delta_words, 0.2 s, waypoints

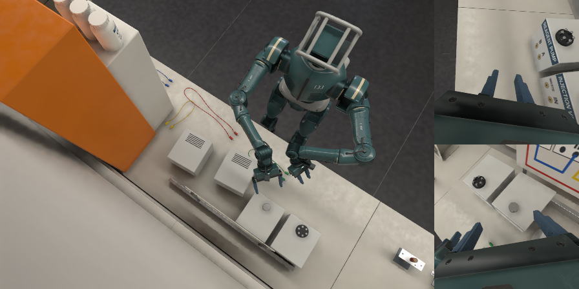R 179 1446 214, 18 76 -62, -96 0 -27, 110. L 376 1534 271, 40 76 -51, -79 0 -61, 36. Base. Camera 1711, -5 96 29, 100 5 0

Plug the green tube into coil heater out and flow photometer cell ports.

R left 1 tipaway 0 L left 32 down 35 away 36 tipaway 2 ccw 7 tipleft 2 B500500500
